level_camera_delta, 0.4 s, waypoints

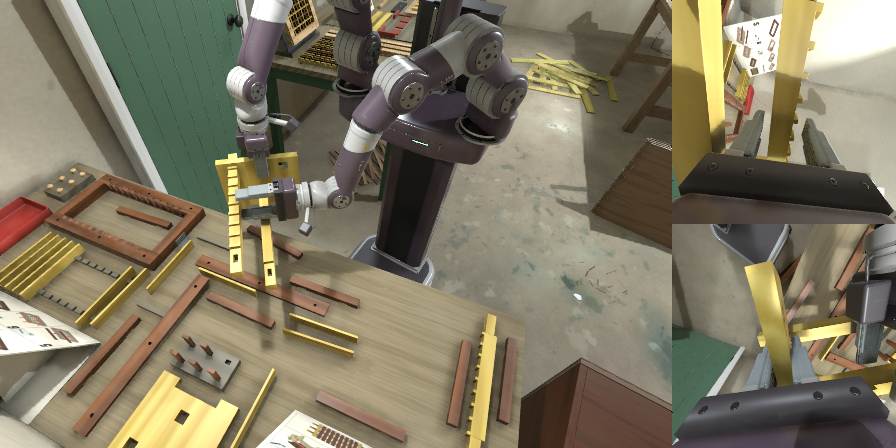R -178 578 693, 1 100 0, 19 0 -98, 22. L -202 574 561, -98 1 -19, -1 -100 -1, 54. Base. Camera 845, 1 75 66, 100 -2 0

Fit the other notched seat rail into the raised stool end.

R500498500499500500478 L538492470524491498492 B500500500
